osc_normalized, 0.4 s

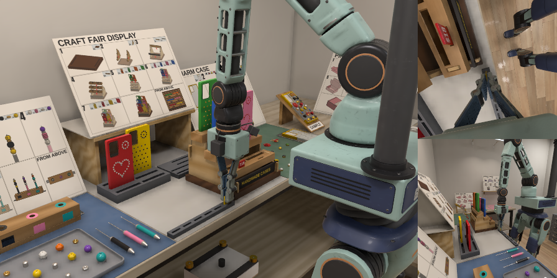R 351 55 38, 1 -1 -100, -100 0 -1, 3. Base. Camera -320 854 575, 64 -69 -34, -73 -68 0

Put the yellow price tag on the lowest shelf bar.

[-0.004, -0.031, 0.159, 0.000, 0.000, 0.000, 1.00, 0.000, 0.000, 0.000]
